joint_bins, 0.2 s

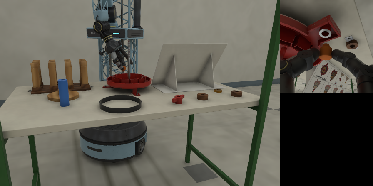R joints -24 39 4 145 -62 -29 -102, 358 300 849, -7 48 -87, -98 -17 -2, 21, tips 0 -25 176, 30 100 173, 0 20 177, -30 101 173. Torso joints 555. Base. Camera 1554 971 1063, -87 -40 -28, -42 91 2

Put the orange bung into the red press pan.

132 137 123 128 132 115 116 10 128 129 128 128 126 129 128 127 127 128 126 130 128 128 128 128
